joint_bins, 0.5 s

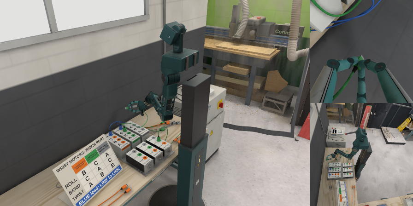R joints 28 6 100 31 -87 -55, 551 -51 234, 83 50 -24, 21 11 97, 9, tips 0 -18 152, 0 0 149, -18 10 151. Torso joints 839. Base. Camera -755 1187 1252, 56 -68 -48, -78 -63 -2

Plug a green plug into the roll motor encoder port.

98 144 122 89 129 105 0 128 129 128 129 128 129 128 127 128 128 128 128 128
